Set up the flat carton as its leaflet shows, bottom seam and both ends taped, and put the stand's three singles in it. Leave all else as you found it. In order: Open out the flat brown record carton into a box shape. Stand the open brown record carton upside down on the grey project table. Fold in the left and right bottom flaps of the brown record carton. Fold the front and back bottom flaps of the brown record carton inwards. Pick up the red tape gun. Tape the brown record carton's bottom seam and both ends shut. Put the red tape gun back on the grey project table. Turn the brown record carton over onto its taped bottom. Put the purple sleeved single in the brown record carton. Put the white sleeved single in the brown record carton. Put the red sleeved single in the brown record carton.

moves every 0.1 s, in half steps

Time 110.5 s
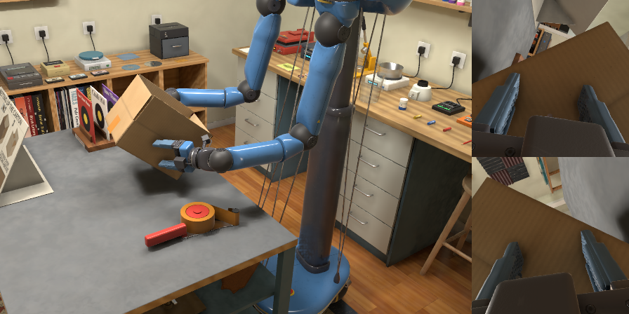C528 R423691658467517407523597510070e521678728 L445690606410517539478403490070e567678624

R521566495519498453500 L506568523521504454500
R521572495519498453500 L510574523521504454500
R521576495517496453500 L512578523521504454500
R521582493517496455500 L512582523520504457500
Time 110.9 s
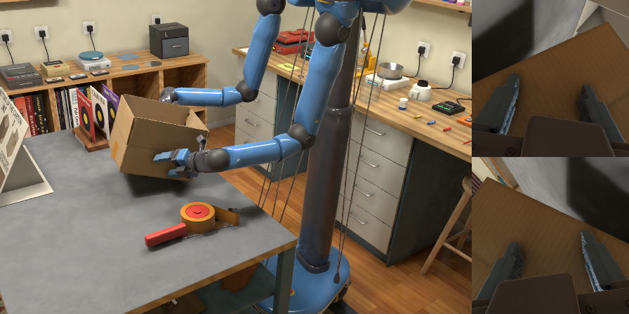C528 R426704660477541412554581523070e518678727 L448704608420540544447419476070e564678622

R519582493516498459500 L511582521518504461500
R517568491510498470500 L507568519514502472500
R511548492504498483500 L502548514508502485500
R505530503 L504528501
